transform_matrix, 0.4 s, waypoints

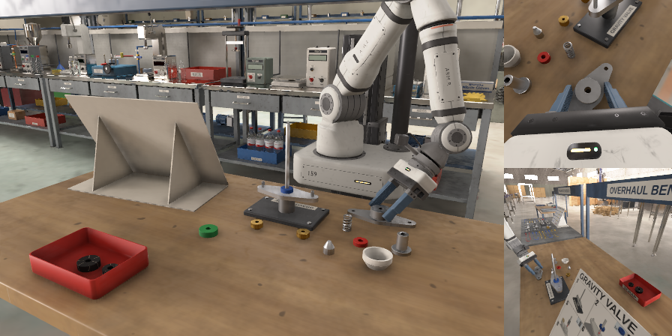R 371 219 26, 45 -51 -73, -75 -66 0, 60. Base. Camera 1275 421 420, -81 -50 -31, -52 85 -1
matrix: 0.479 -0.755 0.448 0.371 -0.553 -0.656 -0.514 0.219 0.682 -0.001 -0.731 0.026; gripper: 0.060
base: 0.000 0.000 0.000

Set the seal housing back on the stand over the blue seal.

matrix: 0.479 -0.755 0.448 0.371 -0.552 -0.656 -0.514 0.219 0.682 -0.001 -0.731 0.027; gripper: 0.044
